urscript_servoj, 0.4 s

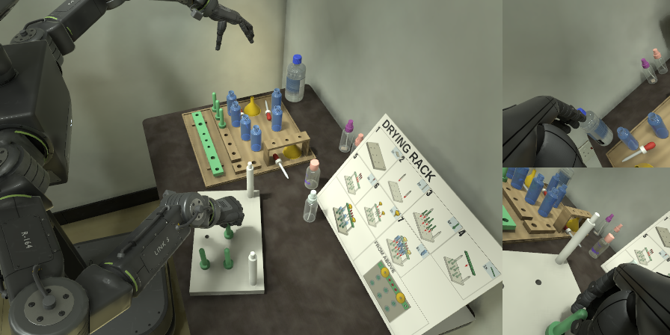R joints 102 77 -119 129 54 -38 43, 449 -236 90, 5 7 -100, 90 42 8, 2, tips 13 31 104, 22 47 106, 6 45 104, -9 36 47, -18 35 43. L joints 99 59 -85 105 70 -68 50, 580 244 264, 10 -9 -99, -99 1 -10, 81, tips 13 10 103, 18 -89 104, 3 -90 105, -11 -90 102, -24 -88 86. Torso joints 633. Base. Camera 383 -762 875, 15 65 -75, 97 -24 -1
servoj([1.7747, 1.3504, -2.0853, 2.2517, 0.9458, -0.6708, 0.7565]) # right
rq_move(248) # right
set_thumb([0.013, 0.031, 0.104]) # right
set_index([0.022, 0.047, 0.106]) # right
set_middle([0.006, 0.045, 0.104]) # right
set_ring([-0.009, 0.036, 0.047]) # right
set_little([-0.018, 0.035, 0.043]) # right
servoj([1.7310, 1.0384, -1.4808, 1.8358, 1.2148, -1.1924, 0.8805]) # left
rq_move(0) # left
set_thumb([0.013, 0.010, 0.103]) # left
set_index([0.018, -0.089, 0.104]) # left
set_middle([0.003, -0.090, 0.105]) # left
set_ring([-0.011, -0.090, 0.102]) # left
set_little([-0.024, -0.088, 0.086]) # left
set_torso([0.633])
set_base([0.000, 0.000, 0.0000])

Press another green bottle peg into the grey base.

servoj([1.7553, 1.3436, -2.0964, 2.2413, 0.9162, -0.6539, 0.7733]) # right
rq_move(255) # right
set_thumb([0.018, 0.043, 0.100]) # right
set_index([0.018, 0.036, 0.102]) # right
set_middle([0.006, 0.044, 0.104]) # right
servoj([1.7313, 1.0356, -1.4811, 1.8324, 1.2152, -1.1930, 0.8795]) # left
